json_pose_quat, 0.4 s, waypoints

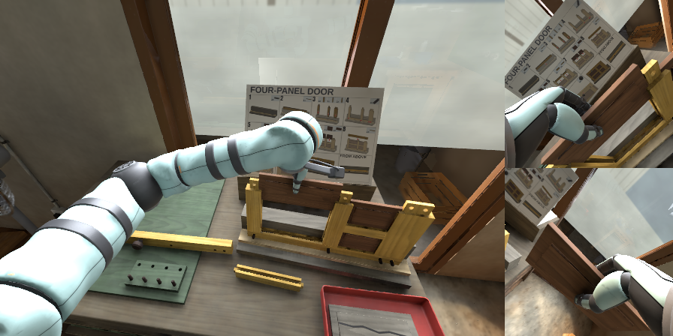R 454 -480 1208, 0 0 -100, 100 0 0, 9, tips 13 26 105, 21 47 106, 5 48 105. L 503 18 1098, -2 -2 -100, -100 0 2, 9, tips 13 -27 105, 21 -48 105, 5 -48 105. Base. Head 14 36. Camera 107 19 1460, 75 20 -63, 25 -97 -2
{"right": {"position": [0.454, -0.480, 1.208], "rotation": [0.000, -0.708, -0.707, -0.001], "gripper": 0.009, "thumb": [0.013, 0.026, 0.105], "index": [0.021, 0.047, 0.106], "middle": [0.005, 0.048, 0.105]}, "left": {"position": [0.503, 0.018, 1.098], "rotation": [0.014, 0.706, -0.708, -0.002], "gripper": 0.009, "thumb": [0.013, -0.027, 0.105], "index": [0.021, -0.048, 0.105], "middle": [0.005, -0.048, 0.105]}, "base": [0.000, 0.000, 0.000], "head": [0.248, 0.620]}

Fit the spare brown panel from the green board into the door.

{"right": {"gripper": 0.000, "thumb": [0.016, 0.041, 0.100], "index": [0.018, 0.039, 0.103], "middle": [0.005, 0.044, 0.103]}, "left": {"position": [0.502, 0.017, 1.013], "rotation": [0.015, 0.706, -0.708, -0.003], "gripper": 0.000, "thumb": [0.015, -0.041, 0.101], "index": [0.018, -0.041, 0.103], "middle": [0.004, -0.042, 0.102]}}
